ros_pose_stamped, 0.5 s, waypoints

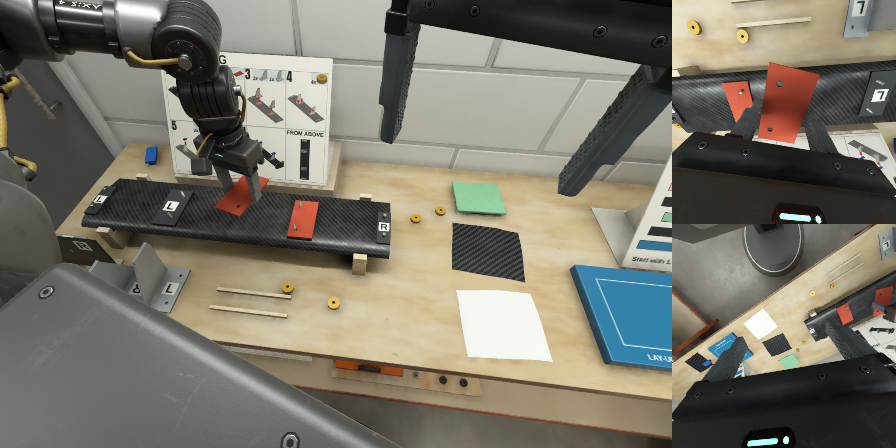R 317 25 541, 0 0 -100, 0 100 0, 110. L 440 402 213, 0 -1 -100, -3 100 -1, 57. Base. Head 26 52. Camera 118 34 678, 55 27 -79, 44 -90 0
right_pose: {position: {x: 0.3166, y: 0.0245, z: 0.5411}, orientation: {x: -0.001, y: -1.000, z: 0.000, w: 0.001}}
right_gripper: {position: 0.1100}
left_pose: {position: {x: 0.4402, y: 0.4023, z: 0.2127}, orientation: {x: 0.015, y: -1.000, z: 0.003, w: 0.002}}
left_gripper: {position: 0.0570}
base: {forward: 0.0000, left: 0.0000, turn_left: 0.000}
head: {pan: 0.455, tilt: 0.908}

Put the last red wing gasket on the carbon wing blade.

right_pose: {position: {x: 0.3157, y: 0.0235, z: 0.5412}, orientation: {x: -0.001, y: -1.000, z: 0.000, w: 0.000}}
left_pose: {position: {x: 0.4404, y: 0.4013, z: 0.2129}, orientation: {x: 0.015, y: -1.000, z: 0.003, w: 0.002}}
left_gripper: {position: 0.0483}
base: {forward: -0.0001, left: -0.0001, turn_left: 0.195}
head: {pan: 0.453, tilt: 0.907}
